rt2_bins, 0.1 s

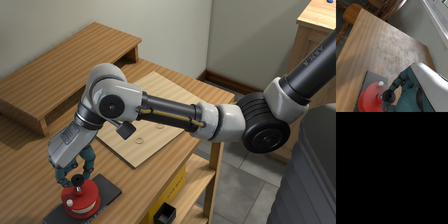R 564 -182 924, 0 0 -100, 88 48 0, 11, tips 16 29 124, 15 65 125, 7 45 63, -10 43 56, -22 42 51. Camera 433 301 1548, -9 -73 -68, -99 12 1

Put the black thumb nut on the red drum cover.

0 128 128 128 128 128 128 255 128 128 128 128 128 128 128 128 128 128 128 128 128 128 128
